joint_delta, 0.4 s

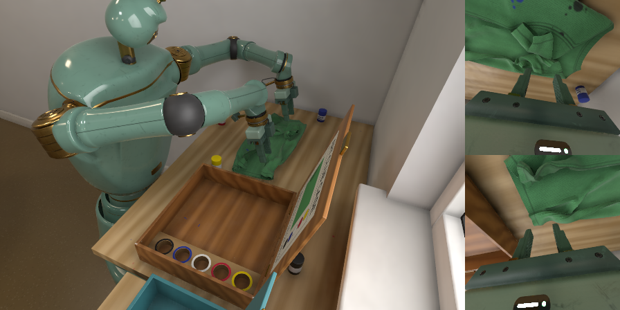R joints 123 -11 -107 79 -111 86 -116, 522 125 85, 28 1 -96, -1 100 1, 40. L joints 89 78 -68 113 110 -99 61, 521 405 85, 27 0 -96, 6 100 2, 45. Torso joints 180. Base. Camera 724 -589 672, -32 71 -63, 91 42 1

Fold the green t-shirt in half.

R505497505490515513483500 L508503503500519481505500 B500500500
